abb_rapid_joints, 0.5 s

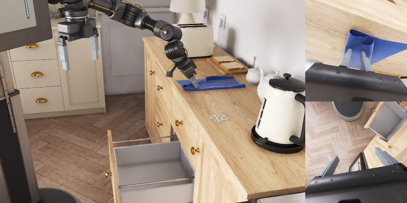R joints 135 -10 -131 103 -33 34 -157, 457 12 1163, 0 0 -100, 0 100 0, 110. L joints 36 63 -47 75 -50 -41 126, 533 654 884, 34 39 -85, -75 66 0, 28. Torso joints 848. Camera 1155 -630 1462, -51 75 -43, 83 56 0
T_ROB_R: MoveAbsJ [135.2,-9.5,-131.2,103.3,-32.9,33.7,-156.5], vmax, fine, tool0;
T_ROB_R: g_MoveTo 110.0;
T_ROB_L: MoveAbsJ [35.6,62.6,-46.5,74.7,-49.9,-41.0,125.6], vmax, fine, tool0;
T_ROB_L: g_MoveTo 27.7;
Set_torso [847.5];

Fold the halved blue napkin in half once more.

T_ROB_L: MoveAbsJ [35.6,62.2,-46.7,73.7,-49.0,-40.7,124.7], vmax, fine, tool0;
